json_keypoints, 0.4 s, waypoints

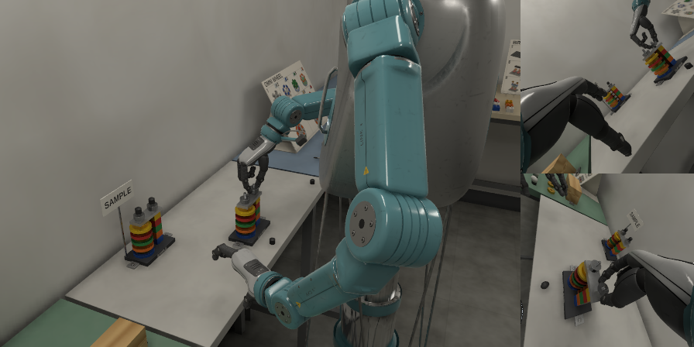R 347 -73 132, 0 0 -100, 75 66 0, 7, tips 3 31 124, 25 60 126, 7 45 69. L 274 250 82, 55 -33 -77, -66 40 -64, 96, tips 15 12 123, 21 -106 124, 4 -106 125. Base. Camera -36 970 710, 30 -85 -44, -94 -33 0
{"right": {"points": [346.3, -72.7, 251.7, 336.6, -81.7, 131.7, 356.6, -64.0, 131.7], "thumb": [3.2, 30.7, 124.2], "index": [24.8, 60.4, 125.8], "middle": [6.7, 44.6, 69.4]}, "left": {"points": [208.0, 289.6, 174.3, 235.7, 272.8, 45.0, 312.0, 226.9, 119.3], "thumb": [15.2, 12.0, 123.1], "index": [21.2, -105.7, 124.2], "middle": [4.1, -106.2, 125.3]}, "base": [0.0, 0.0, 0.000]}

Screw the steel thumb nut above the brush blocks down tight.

{"right": {"points": [346.8, -73.7, 251.7, 339.3, -79.7, 131.7, 354.3, -66.5, 131.8], "thumb": [17.4, 37.2, 122.1], "index": [16.8, 54.5, 123.5], "middle": [6.7, 44.5, 68.7]}, "left": {"points": [207.9, 289.4, 173.9, 235.3, 272.1, 44.6, 312.3, 227.5, 119.0]}, "base": [-0.1, 0.1, 0.000]}
